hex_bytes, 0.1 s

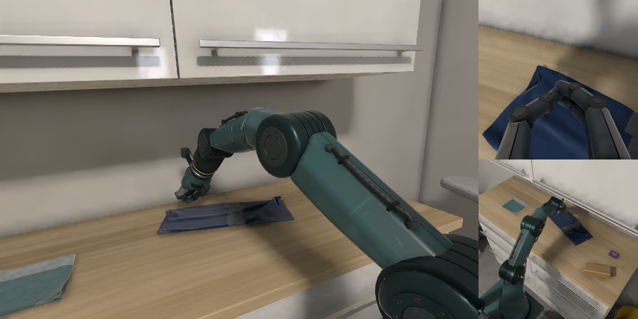R -159 270 683, -46 73 50, 74 1 67, 0, tips 0 -2 120, 10 3 123, -10 4 122. Camera 317, -1 24 97, 100 5 0

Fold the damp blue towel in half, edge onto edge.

7858A27BD7D279E832FFF800800800800800800800800800
